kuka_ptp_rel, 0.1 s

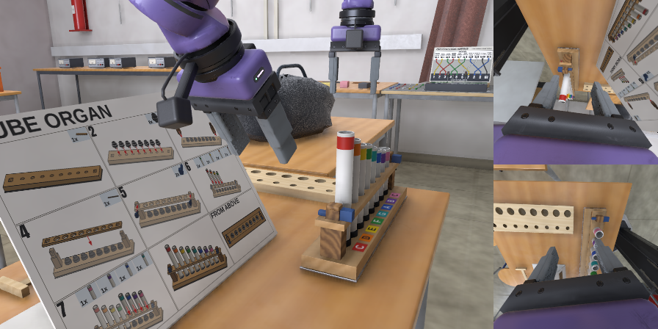R joints 133 61 39 122 78 82 101, 425 -259 244, 0 3 -100, -96 -27 -1, 70. L joints 111 76 53 126 -47 -62 -45, 380 180 216, -7 -57 -82, 99 -11 0, 62. Torso joints 812. Base. Camera 117 603 330, 54 -80 -27, -83 -55 -2

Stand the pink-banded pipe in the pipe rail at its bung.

END
